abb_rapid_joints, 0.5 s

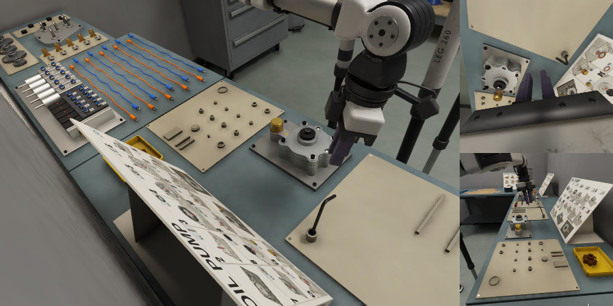R joints 16 103 -87 114 -87 94 -41, 614 275 129, 19 -9 -98, 66 75 6, 18. Torso joints 578. Base. Camera 923 521 527, -28 -65 -71, -85 51 -13
MoveAbsJ [16.4,103.3,-87.2,114.3,-87.1,94.0,-40.5], vmax, fine, tool0;
g_MoveTo 17.6;
Set_torso [578.3];
Set_base [0.0,0.0,0.0];

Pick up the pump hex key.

MoveAbsJ [15.1,103.2,-88.1,112.8,-93.0,91.4,-60.4], vmax, fine, tool0;
Set_torso [577.0];
